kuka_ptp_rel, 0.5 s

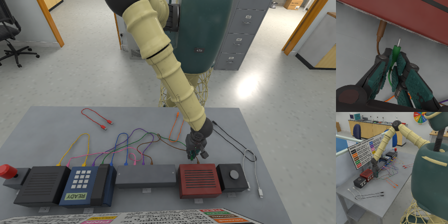R joints 117 13 31 104 -65 -37 59, 700 -64 884, 0 0 -100, 8 -100 0, 11. Torso joints 734. Base. Camera 1024 -234 1593, -64 7 -77, 3 100 6

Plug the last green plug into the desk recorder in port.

PTP_REL {A1 -2.31, A2 -0.13, A3 -0.23, A4 -2.92, A5 0.51, A6 0.09, A7 1.63}
GRIP(0.0)
SET_torso({t1 1.4})
